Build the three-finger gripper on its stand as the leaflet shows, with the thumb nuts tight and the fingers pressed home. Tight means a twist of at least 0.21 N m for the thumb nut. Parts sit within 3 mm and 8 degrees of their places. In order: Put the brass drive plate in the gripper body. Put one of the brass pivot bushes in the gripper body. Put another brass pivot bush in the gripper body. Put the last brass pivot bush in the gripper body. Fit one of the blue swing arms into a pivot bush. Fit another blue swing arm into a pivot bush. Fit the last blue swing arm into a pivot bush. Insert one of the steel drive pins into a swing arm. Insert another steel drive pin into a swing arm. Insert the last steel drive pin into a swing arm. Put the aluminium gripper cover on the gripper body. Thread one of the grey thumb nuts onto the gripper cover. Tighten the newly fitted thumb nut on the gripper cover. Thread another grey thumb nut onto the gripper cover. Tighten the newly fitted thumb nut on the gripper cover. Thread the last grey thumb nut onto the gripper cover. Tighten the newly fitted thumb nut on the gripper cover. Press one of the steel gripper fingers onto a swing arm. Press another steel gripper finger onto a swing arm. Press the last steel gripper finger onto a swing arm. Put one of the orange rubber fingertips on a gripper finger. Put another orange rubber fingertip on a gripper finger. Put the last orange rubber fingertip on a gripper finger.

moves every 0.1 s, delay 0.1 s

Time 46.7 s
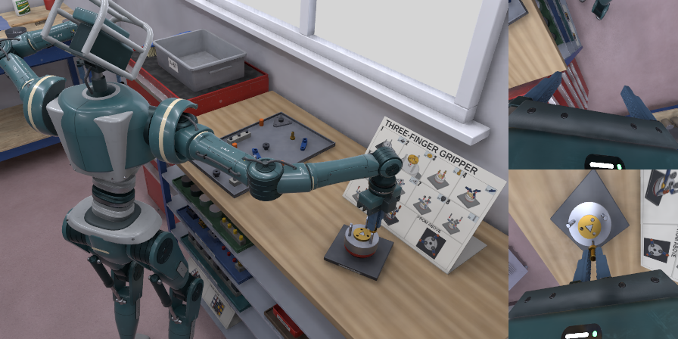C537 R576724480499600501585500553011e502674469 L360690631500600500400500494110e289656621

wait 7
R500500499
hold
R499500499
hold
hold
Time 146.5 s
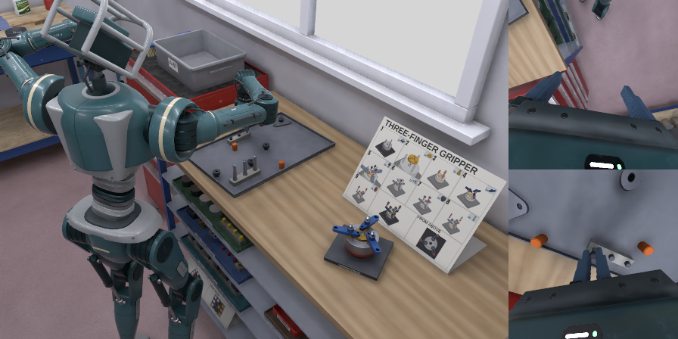C537 R489746646501600499477500403011e504685573 L360690632500600500400500494110e289655621

R500478500
R501470499
R503465496
R507464487
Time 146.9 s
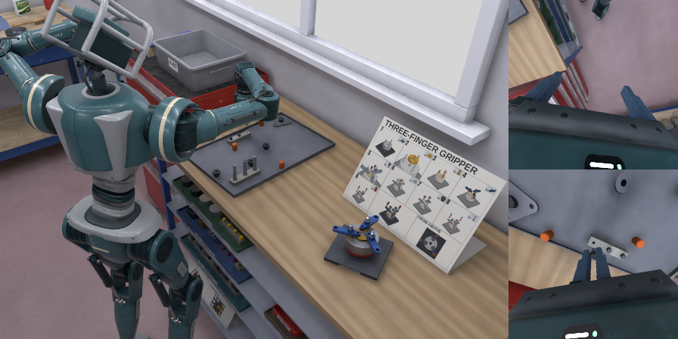C537 R489736646501600499477500403011e505681572 L360690632500600500400500494110e289655621

R512466477
R518476468
R522488462499501500500
R523494460
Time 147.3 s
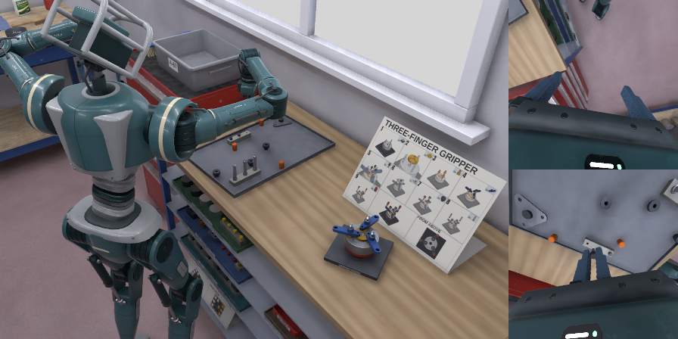C537 R494722636502600500477500403011e512675563 L360690632500600500400500494110e289655621

R522496459500501500500
R522496459
R522495458499501501500
R522495457
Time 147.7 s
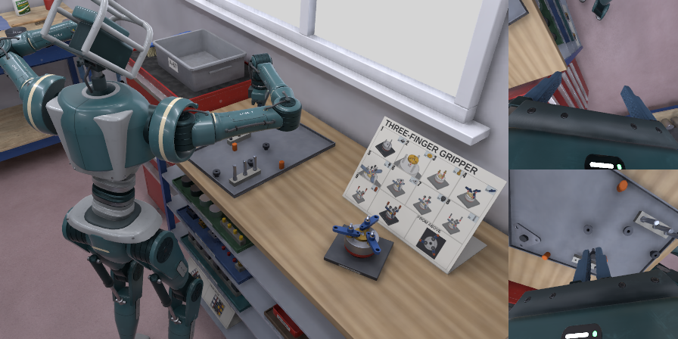C537 R504720618502600500476500403011e520674545 L360690632500600500400500494110e289655621

R522496457499501500500
R523496458500502500500
R523496459
R523496459499501500500
